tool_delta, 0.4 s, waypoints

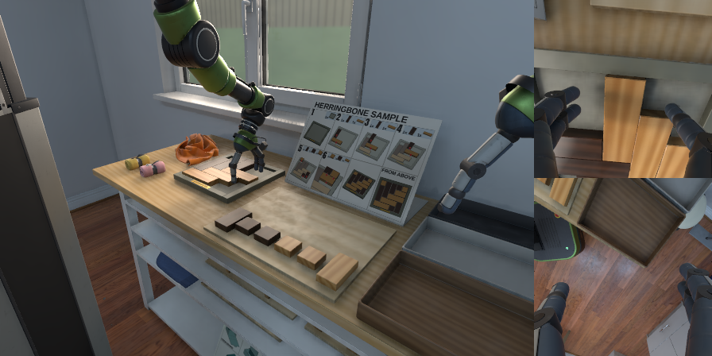R 296 195 344, 0 100 0, 100 0 -6, 126, tips 0 -75 146, 12 74 147, -12 74 147. L -72 444 1009, 0 100 3, -67 3 -75, 101, tips 0 60 146, 12 -58 147, -12 -58 147. Base. Camera 1269, 0 42 91, 100 1 0

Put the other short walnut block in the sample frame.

R500500499 L588618472501502499504t500502500i500498500m500498500 B500500500
